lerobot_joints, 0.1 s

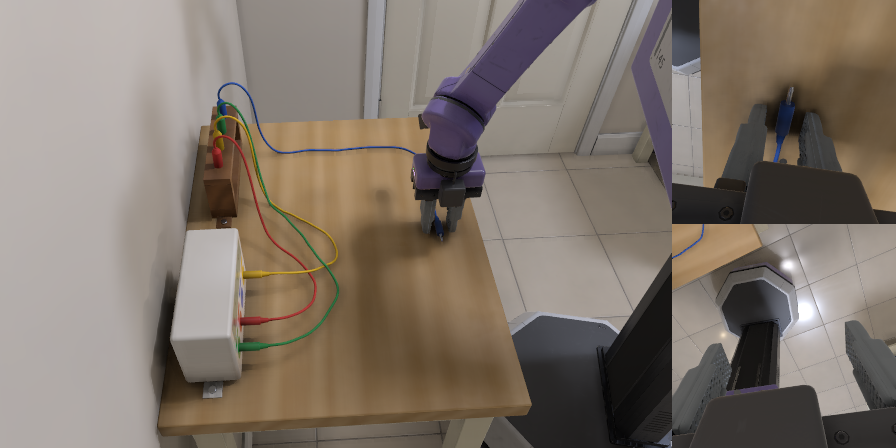R joints 170 50 47 113 2 -122 90, 360 -224 371, 0 0 -100, 0 -100 0, 94. L joints 144 -15 18 117 10 -28 130, 407 102 13, 0 0 -100, 97 22 0, 29. Torso joints 754. Base. Camera 458 742 693, 11 -66 -74, -99 -17 0
{"right_j1.pos": 169.8, "right_j2.pos": 49.7, "right_j3.pos": 47.2, "right_j4.pos": 112.7, "right_j5.pos": 2.0, "right_j6.pos": -122.4, "right_j7.pos": 90.1, "right_grip.pos": 100, "left_j1.pos": 143.9, "left_j2.pos": -15.4, "left_j3.pos": 17.9, "left_j4.pos": 117.4, "left_j5.pos": 10.3, "left_j6.pos": -27.6, "left_j7.pos": 130.4, "left_grip.pos": 31, "t1.pos": 753.5, "forward.pos": 0.0, "left.pos": 0.0, "turn_left.pos": 0.0}

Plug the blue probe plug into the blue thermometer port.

{"right_j1.pos": 169.8, "right_j2.pos": 49.8, "right_j3.pos": 47.2, "right_j4.pos": 112.7, "right_j5.pos": 2.0, "right_j6.pos": -122.4, "right_j7.pos": 90.1, "right_grip.pos": 100, "left_j1.pos": 143.8, "left_j2.pos": -15.4, "left_j3.pos": 17.9, "left_j4.pos": 117.4, "left_j5.pos": 10.3, "left_j6.pos": -27.6, "left_j7.pos": 130.4, "left_grip.pos": 0, "t1.pos": 753.5, "forward.pos": -0.1, "left.pos": 0.0, "turn_left.pos": 0.0}
